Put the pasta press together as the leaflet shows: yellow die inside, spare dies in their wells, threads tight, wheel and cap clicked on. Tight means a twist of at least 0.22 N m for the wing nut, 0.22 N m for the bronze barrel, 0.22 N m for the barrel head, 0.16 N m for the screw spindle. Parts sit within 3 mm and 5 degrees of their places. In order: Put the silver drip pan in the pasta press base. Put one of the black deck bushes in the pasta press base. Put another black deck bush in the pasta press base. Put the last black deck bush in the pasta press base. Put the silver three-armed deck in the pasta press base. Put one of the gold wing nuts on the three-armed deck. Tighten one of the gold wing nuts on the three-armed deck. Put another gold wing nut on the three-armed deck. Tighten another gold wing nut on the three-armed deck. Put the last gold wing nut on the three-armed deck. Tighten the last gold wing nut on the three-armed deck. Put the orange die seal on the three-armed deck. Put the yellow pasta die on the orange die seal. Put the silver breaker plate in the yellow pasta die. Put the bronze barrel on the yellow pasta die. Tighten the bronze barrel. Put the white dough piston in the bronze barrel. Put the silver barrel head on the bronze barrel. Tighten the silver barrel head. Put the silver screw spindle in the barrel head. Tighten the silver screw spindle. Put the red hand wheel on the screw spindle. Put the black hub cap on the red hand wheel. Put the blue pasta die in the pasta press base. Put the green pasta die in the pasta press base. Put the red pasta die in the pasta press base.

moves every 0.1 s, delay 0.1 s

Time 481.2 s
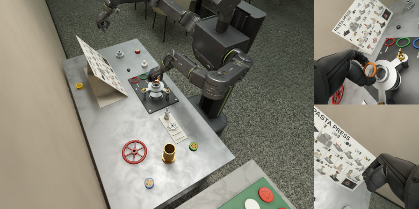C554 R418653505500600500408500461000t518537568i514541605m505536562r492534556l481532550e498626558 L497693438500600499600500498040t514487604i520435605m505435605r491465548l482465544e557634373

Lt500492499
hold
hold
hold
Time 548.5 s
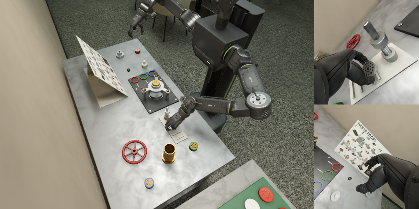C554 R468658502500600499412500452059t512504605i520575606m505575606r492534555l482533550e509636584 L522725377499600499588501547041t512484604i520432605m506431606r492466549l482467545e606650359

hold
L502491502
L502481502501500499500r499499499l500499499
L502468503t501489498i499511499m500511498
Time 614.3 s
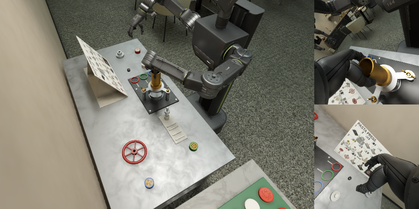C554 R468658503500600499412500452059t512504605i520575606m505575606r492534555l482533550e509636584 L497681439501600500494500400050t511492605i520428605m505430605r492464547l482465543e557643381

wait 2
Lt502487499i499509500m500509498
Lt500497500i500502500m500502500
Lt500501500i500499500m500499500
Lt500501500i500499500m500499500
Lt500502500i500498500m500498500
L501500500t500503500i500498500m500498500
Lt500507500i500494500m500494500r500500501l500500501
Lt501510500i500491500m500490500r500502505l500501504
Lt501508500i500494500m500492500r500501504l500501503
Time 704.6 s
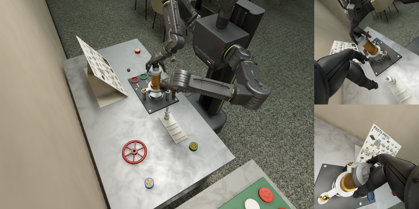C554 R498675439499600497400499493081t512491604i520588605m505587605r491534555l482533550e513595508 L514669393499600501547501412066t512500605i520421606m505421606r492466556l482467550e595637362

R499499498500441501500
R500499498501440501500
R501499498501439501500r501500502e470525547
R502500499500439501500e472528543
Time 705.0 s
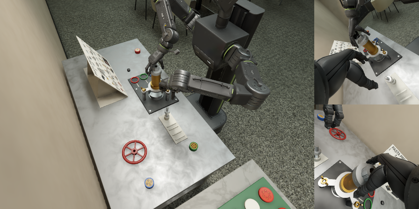C554 R498675439500600498419499442081t512491604i520588605m505587605r491533555l482533550e505599519 L514669393500600501547501412066t512500605i520421606m505421606r492466556l482467550e595637362

R502500499500439501500
R502499499499439501500r500501501
R501499499499439502500
R501499499499439501500
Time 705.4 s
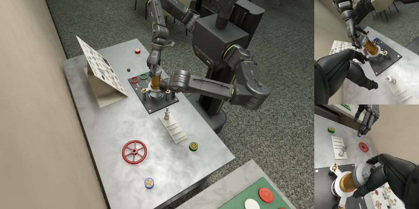C554 R498675439501600499472499404081t512491604i520588605m505587605r492533556l482533550e496608532 L514669393499600501547501412066t512500605i520421606m505421606r492466556l482467550e595637362

R501499500499439501500r500501501
R501499500499439501500e476553489
R502499500499438500500e482546478
R502499500499438500500e488535468
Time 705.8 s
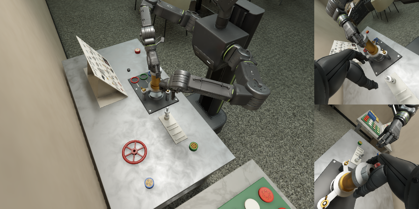C554 R497675439500600499536500407081t512491604i520588605m505588605r492534556l482533550e487626534 L514669393499600501547501412066t512500605i520421606m505421606r492466556l482467550e595637362

R502499500499439500500r500501500e493525460
R502499501499446500500e497517460
R502499501500456500500r500500499e501508464
R502499501500471500500e502503474
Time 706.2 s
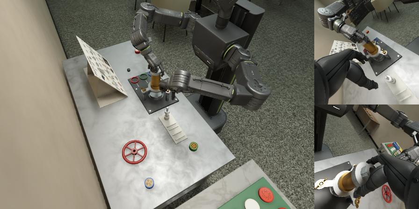C554 R498675438500600499584499446081t512491604i520588605m505588605r492535556l482533550e484635524 L514669392499600501547501412066t512500605i520421606m505421606r492466556l482467550e595637362

R501499501e502499485
hold
Rt500504501i500498501m500498500
Rt500511501i500492501m500493500
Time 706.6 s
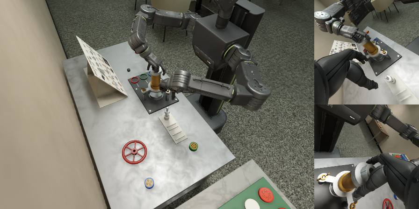C554 R498675438501600499593499463081t512491604i520588605m505587605r492534556l482533550e484635518 L514669392499600501547501412066t512500605i520421606m505421606r492466556l482467550e595637362

Rt500515501i500488501m500488500
Rt500512500m500488500
Rt500504500i500505499m500488500
Ri500508499m500501500
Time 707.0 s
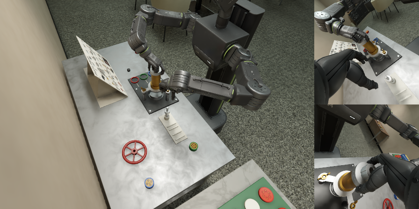C554 R498675438501600499593499463062t513502604i520578606m505575605r492534556l482533550e484635518 L514669392500600501547501412066t512500605i520421606m505421606r492466556l482467550e595637362

Rt501511501i500501501m500499500r500500498l500500499
Rt501521499i500491501m500495499l500500498
Rt501523499i500491501m500492499r500500497
Rt501522498m500491499l501500498
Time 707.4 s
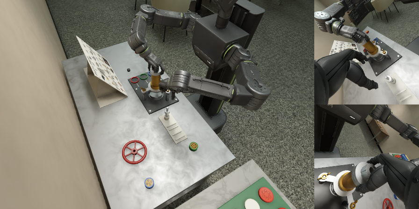C554 R498675438500600499593499463061t512504605i520579607m505575605r492534554l482533548e484635518 L514669392500600501547501412066t512500605i520421606m505421606r492466556l482467550e595637362

Rt501522498m500490499r500500498l501501498
Rr500500498
Rr500500498l500500498
Rr500500498l500500498
hold
Rr500500498l500500498
hold
R502499501500501500500
R502500501500504500500t502522498r500501498l500501499
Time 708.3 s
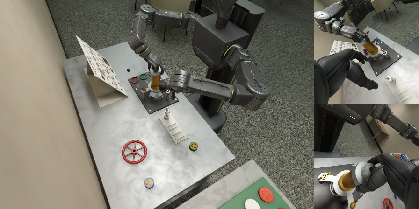C554 R497675438500600499593499463059t512504605i520577607m505575605r492534549l482534544e484635518 L514669392499600501547501412066t512500605i520421606m505421606r492466556l482467550e595637362

R502500501500510500500
R502500501500516500500
R502501501500521500500
R501501501499524500500i499496500r499501499l500501500
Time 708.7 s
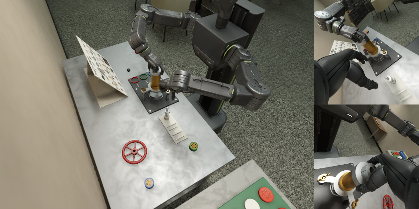C554 R497675439500600499590500456060t512504605i520577607m505574605r492535547l482534543e484635520 L514669392499600501547501412066t512500605i520421606m505421606r492466556l482467550e595637362

R501501501499526500500
R501500501499526500500
R501500501500526499500
R501500501500526499500
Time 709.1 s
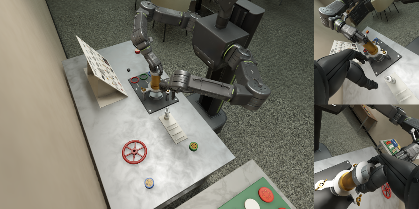C554 R497675439499600499575500434059t512504605i519577607m505575605r491536547l482535543e484633526 L514669393499600501547501412066t512500605i520421606m505421606r492466556l482467550e595637362

R501500501500526499500
R502501500500526500500
R502500500499526500500
R501500500499526500500
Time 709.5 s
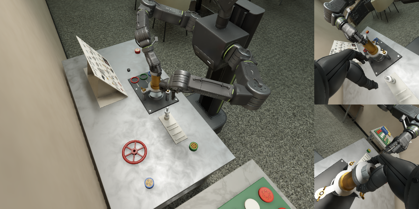C554 R497675439500600499554499416059t512505605i519577607m505575605r491536547l482535543e485630532 L514669393499600501547501412066t512500605i520421606m505421606r492466556l482467550e595637362

R501500500499526500500
R501500500500526500500
R501500500500526500500
R501501500500526500500
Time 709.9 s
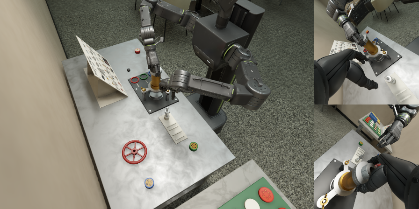C554 R497675439499600499524499403059t512504605i519577607m505575605r491536547l482535543e488623535 L514669393499600501547501412066t512500605i520421606m505421606r492466556l482467550e595637362

R501500500499526500500
R501500500499526500500
R501500500499526500500t504522498
R501500500500526500500
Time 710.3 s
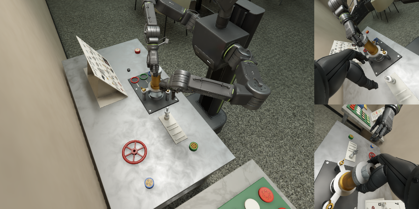C554 R497675439499600499500499400059t512504605i520577607m505575605r491536547l482535543e491617536 L514669393499600501547501412066t512500605i520421606m505421606r492466556l482467550e595637362

R501500500500527500500
R502500500500527500500
R501500500500526500500
R501501500499526500500
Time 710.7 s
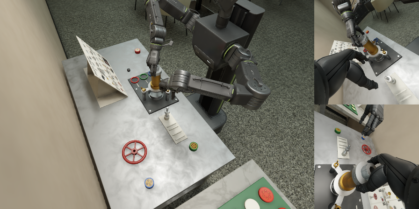C554 R497675440499600500472499404059t513504605i519577607m505575605r491536547l482535543e495610533 L514669393500600501547501412066t512500605i520421606m505421606r492466556l482467550e595637362

R501500500499526500500
R501500500500526501500
R501500500500526501500
R501501500500526501500
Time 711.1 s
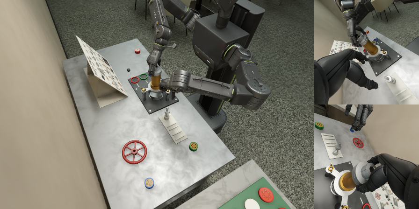C554 R497675440499600499446499416059t513505605i519577606m505575605r491536547l482535543e498605530 L514669393499600501547501412066t512500605i520421606m505421606r492466556l482467550e595637362

R501501500500526500500
R501500500500527500500t502521498
R501500500500527500500
R501500500500527501500
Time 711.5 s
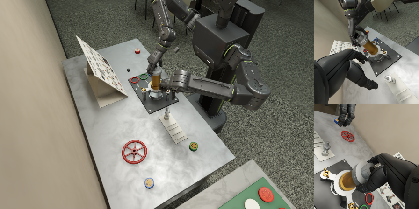C554 R498675440499600500425500434059t513505605i519577606m505575605r491536547l482535543e501602524 L514669393499600501547501412066t512500605i520421606m505421606r492466556l482467550e595637362

R500500500500526501500
R500500500500526501500
R500501500500526500500
R500500500500526500500
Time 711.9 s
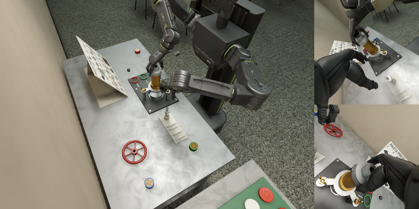C554 R498675440499600500409499458059t513505605i519577607m505575605r491536547l482535543e504600517 L514669392499600501547501412066t512500605i520421606m505421606r492466556l482467550e595637362

R500500500500526501500
R500500500500526501500
R500501500500526501500
R500501501500526500500
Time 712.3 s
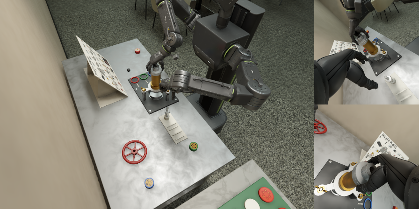C554 R498675440499600501401499484059t512504605i519577607m505575605r491536547l482535543e507598510 L514669392499600501547501412066t512500605i520421606m505421606r492466556l482467550e595637362

R500501501500525500500
R500500501500521500500
R500500501500516501500
R500500501500510501500
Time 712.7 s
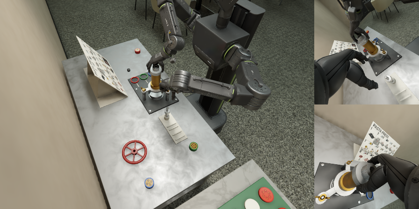C554 R498675440500600501401499511059t512504605i519577607m505575605r491536547l482535543e510599504 L514669392499600501547501412066t512500605i520421606m505421606r492466556l482467550e595637362

hold
R499500501
hold
hold
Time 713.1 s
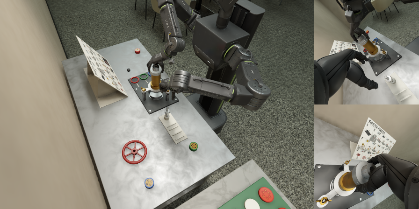C554 R498675440499600501402499519059t512505605i519577607m505575605r491536547l482535543e510599502 L514669392499600501547501412066t512500605i520421606m505421606r492466556l482467550e595637362

R500500501500500500500
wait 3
Rt502515499i500497500m500493499
Rt500504500i500499500m500498500
Rt500499500i500501500m500501500
Rt500499500m500501500
Rt500499500i500502500m500502500
Rt500498500i500503500m500503500
Rt501492500i500506499m500507500r500500501l500500501
Rt501488499i500507499m500510500r500499503l500498502
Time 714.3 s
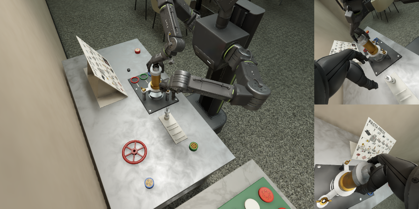C554 R498675440499600501402499519066t512501604i520581606m505578605r491536547l482535543e510599502 L514669392499600501547501412066t512500605i520421606m505421606r492466556l482467550e595637362

Rt501491499i500506498r500498506l501498505
Ri500504499r500500504l500499503
Rr500500502l500500502
Rr500500502l500499502
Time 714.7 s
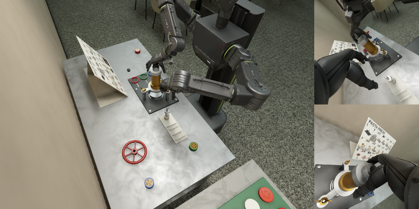C554 R498675440499600501402499519081t513491604i520588605m505587605r491535552l482534547e510599502 L514669392499600501547501412066t512500605i520421606m505421606r492466556l482467550e595637362

Ri500499500r500500502l501499503
Rr500500503
R500499501r500500503
R500499499r500499503l500500501e503499497
R499498497500498500500r500499503e507496496
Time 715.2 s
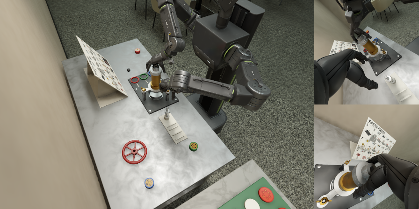C554 R498675440499600501402499519081t513491603i520588605m505587605r491534555l482533550e511599502 L514669392499600501547501412066t512500605i520421606m505421606r492466556l482467550e595637362

R499498497500490500500e507493502
R499499498500479500500e501494512
R499499499500464499500r501500501
R499499499500452499500
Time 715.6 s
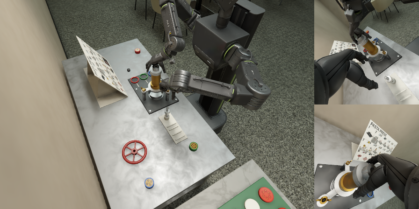C554 R498675439499600501401499511081t513491603i520588604m505587605r491533557l482533550e512597503 L514669393499600501547501412066t512500605i520421606m505421606r492466556l482467550e595637362

R499499499500444499500r501500500
R500500499500441499500t500501500
R501500499500440499500
R501500499500439499500
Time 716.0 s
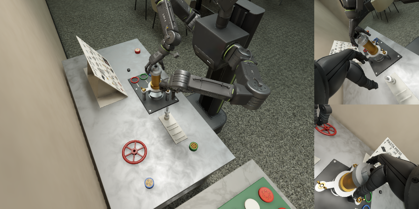C554 R498675439500600500409500458081t513491603i520588604m505587605r492533557l482533550e505599516 L514669393499600501547501412066t512500605i520421606m505421606r492466556l482467550e595637362

R501499500500439500500r500501500e472531542
R501499499500438500500e474535535
R501499499500439500500r499501500e474540527
R501499499499439499500r499501500e472548518
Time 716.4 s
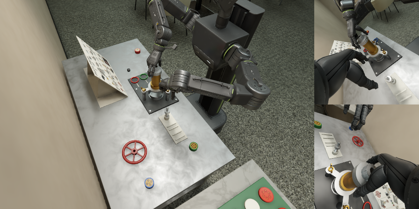C554 R498675439500600502461502408081t513492603i520588604m505587605r492533556l482533550e494611532 L514669393499600501547501412066t512500605i520421606m505421606r492466556l482467550e595637362

R501499499499439499500
R501499500499439499500r500501500
R501499500499439499500
R501500500499439499500r500501499e485542474
